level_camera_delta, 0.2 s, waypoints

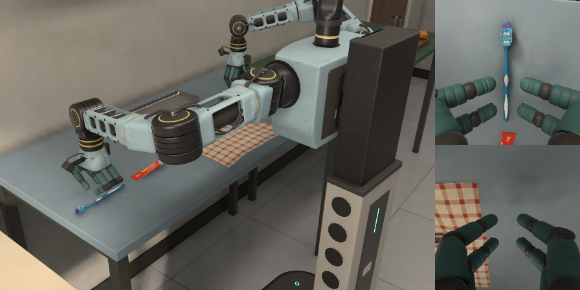R 77 632 1672, 1 100 0, 65 0 76, 24, tips 19 -20 131, 19 20 131, -19 20 131, -19 -20 131. L -306 686 1036, 0 100 0, -82 0 58, 24, tips 19 21 108, 19 -20 108, -19 -20 108, -19 20 108. Base. Camera 715, 0 47 88, 100 0 0

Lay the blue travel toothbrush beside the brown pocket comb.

R500500500500500500499t500501500i500500500m500500500r500500500 L501525502500500500501t500501501i500499501m500499501r500501501 B500500500
